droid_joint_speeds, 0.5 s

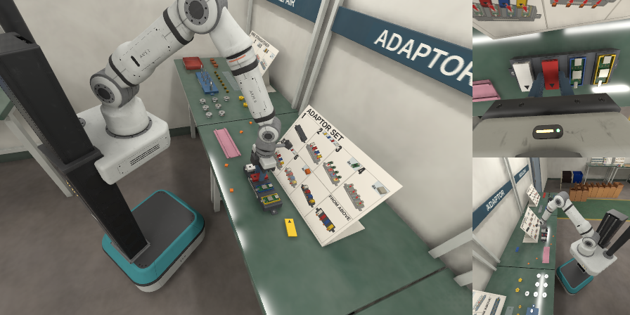R joints 67 46 105 0 28 -32, 265 -485 848, 0 -1 -100, -57 -82 1, 29. Torso joints 556. Base. Camera -263 -694 1480, 61 37 -70, 58 -81 7

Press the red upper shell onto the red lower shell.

[-0.05, 0.04, -0.15, -0.18, 0.30, 0.20, 1.00, 0.000, 0.000, 0.000, 0.000]
